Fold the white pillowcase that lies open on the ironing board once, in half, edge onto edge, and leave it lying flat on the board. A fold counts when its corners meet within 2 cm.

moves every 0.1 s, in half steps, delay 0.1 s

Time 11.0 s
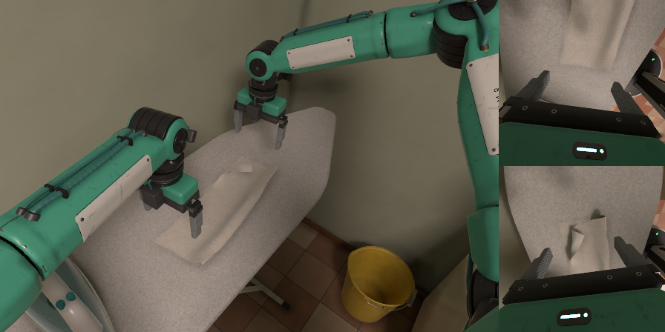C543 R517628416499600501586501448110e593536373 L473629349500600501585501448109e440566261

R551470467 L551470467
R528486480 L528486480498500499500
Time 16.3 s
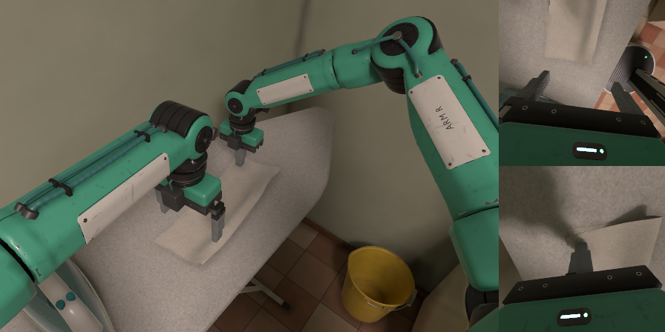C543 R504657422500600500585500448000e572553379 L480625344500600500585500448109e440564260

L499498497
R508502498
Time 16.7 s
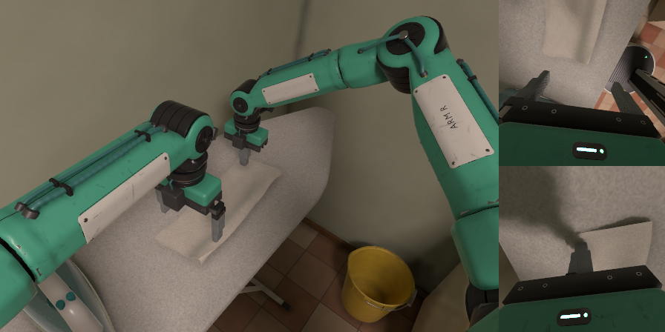C543 R506657422500600500585500448000e574553379 L480625344500600500585500448109e439564260

R504484498
R504466498500500500530
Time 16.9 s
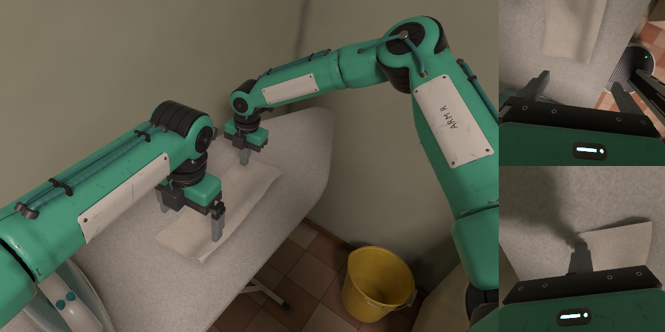C543 R506657422500600500585500448000e574553379 L480625344500600500585500448109e439564260

R501440498
R502420494500500500540
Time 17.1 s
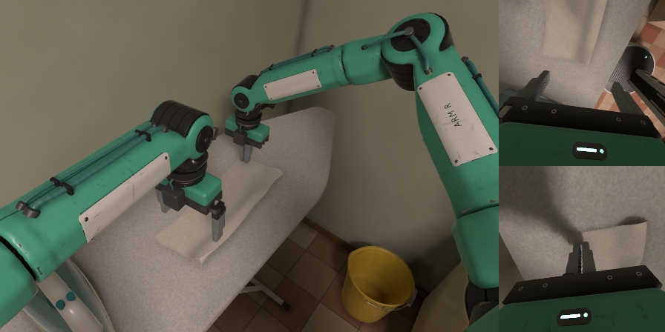C543 R506651423500600500585500448025e576550378 L480625345500600500585500448109e439564260

R512408486500500500540e522456486
R528410480500500500540
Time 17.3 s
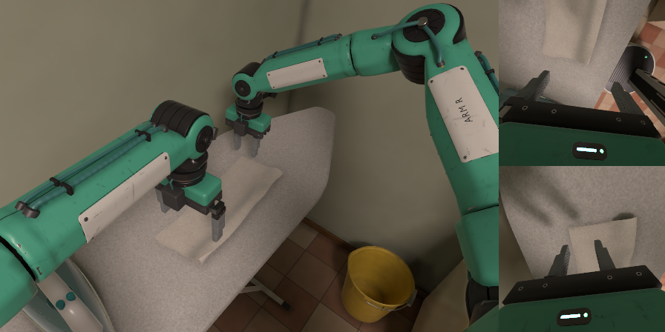C543 R507642422499600500585501448065e579545377 L480625344500600500585500448109e439564260

R542420473500500500540
R547438469498500499526
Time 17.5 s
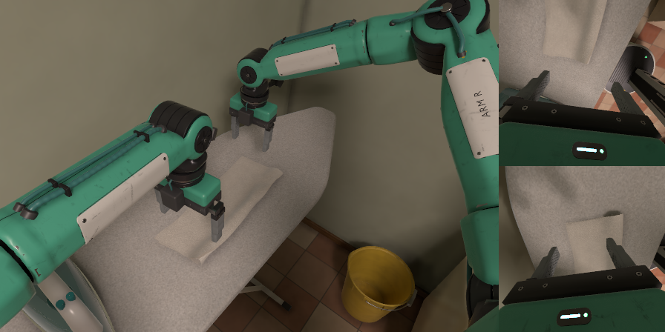C543 R511633419499600501585501448104e586540375 L480625344500600500585500448109e439564260

R532464478
hold
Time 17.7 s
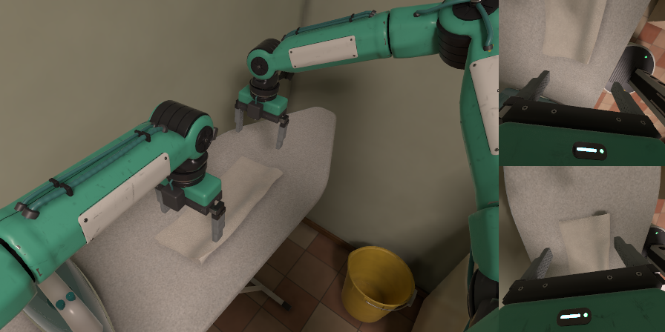C543 R515629417499600500585501448110e591538373 L480625344500600500585500448109e439564260

hold
hold
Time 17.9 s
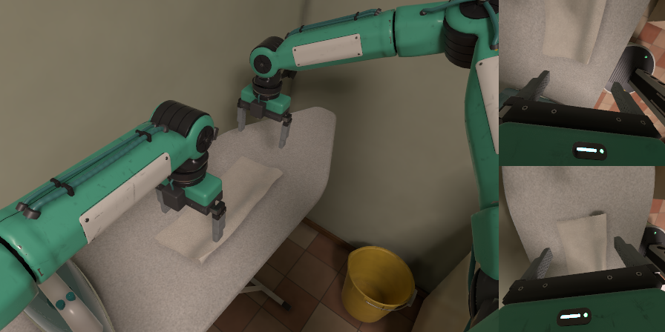C543 R515629417500600500585500448110e591538373 L480625344500600500585500448109e439564260

L531498472
L563496449e496488492
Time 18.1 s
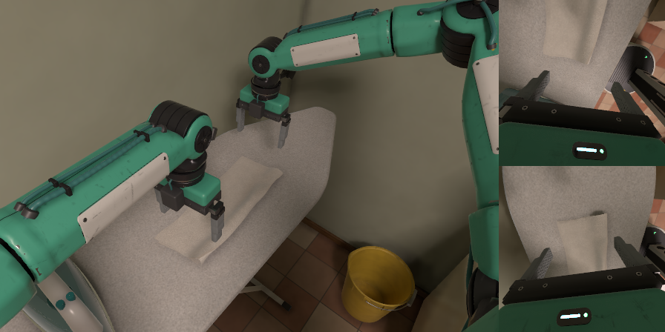C543 R515629417500600500585500448110e591538373 L482625343500600500586500448109e439563259

L576496437e497486493
L569498440e499490497
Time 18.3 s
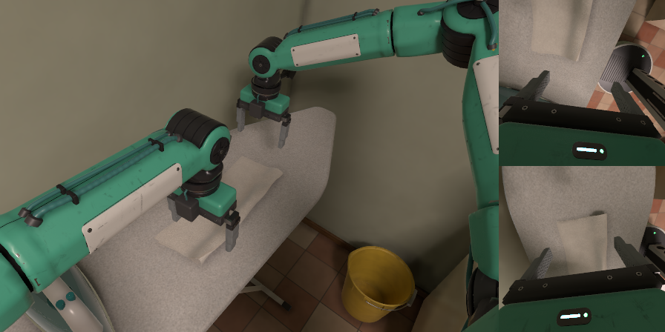C543 R515629417500600500585500448110e591538373 L490625336500600500585500448109e438561258

L543500461
hold
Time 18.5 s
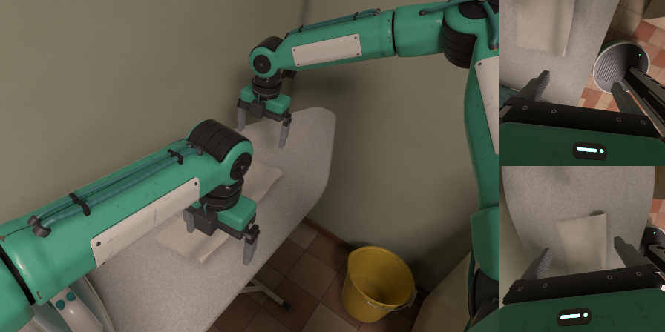C543 R515629417500600500585500448110e591537374 L496625332500600500585500448109e438560258

hold
hold
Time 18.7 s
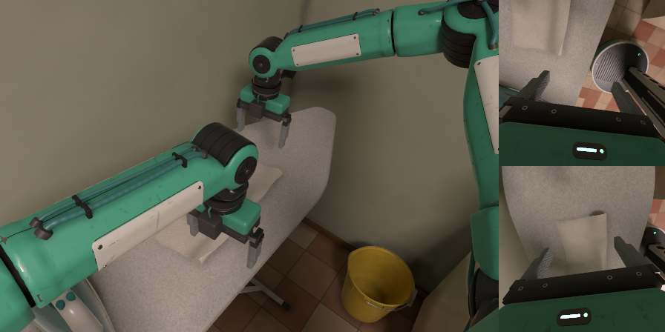C543 R515629417500600500585500448110e590538374 L495625332500600500585500448109e438561258

hold
hold
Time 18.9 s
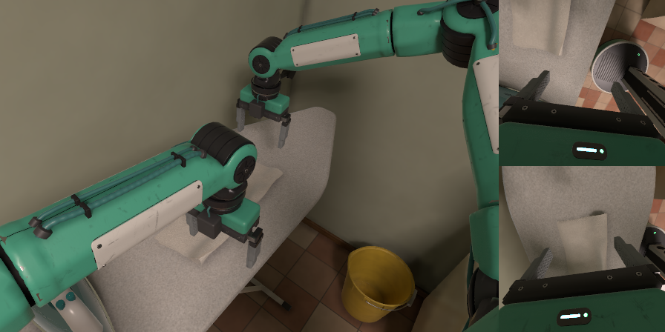C543 R515629417500600500585500448110e590537374 L496625332500600500585500448109e438561258

hold
hold
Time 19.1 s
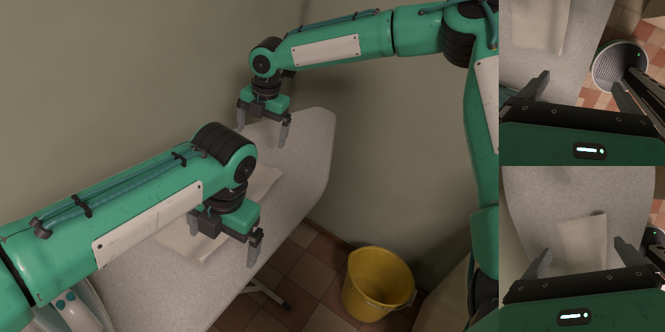C543 R515629417500600500585500448110e590537374 L496625332500600500585500448109e438561258

hold
hold
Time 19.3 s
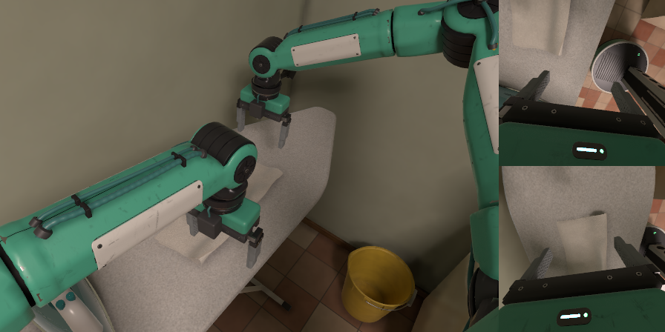C543 R515629417500600500585500448110e590538374 L496625332500600500585500448109e438561258

hold
hold
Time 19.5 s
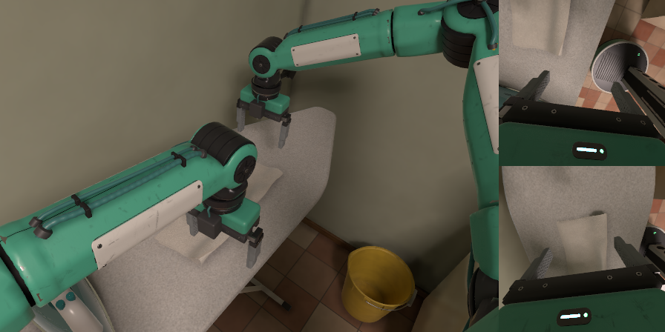C543 R515629417500600500585500448110e590538374 L496625332500600500585500448109e438561258

hold
hold
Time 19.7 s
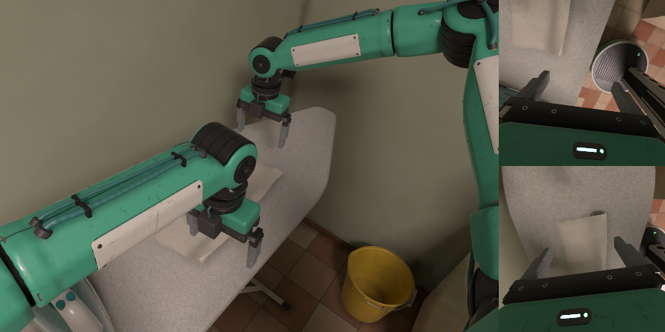C543 R515629417500600500585500448110e590538374 L496625332500600500585500448109e438561258

done
